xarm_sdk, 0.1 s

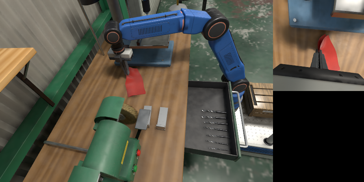R 961 187 243, 0 0 -100, -100 7 0, 3. Camera 613 802 895, 30 -57 -77, -95 -23 -20
arm.set_servo_cartesian([961.3, 187.4, 242.6, -179.9, 0.0, -94.0])
arm.set_gripper_position(17)

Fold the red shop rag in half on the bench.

arm.set_servo_cartesian([963.9, 184.4, 234.2, -179.6, -0.1, -94.1])
arm.set_gripper_position(130)
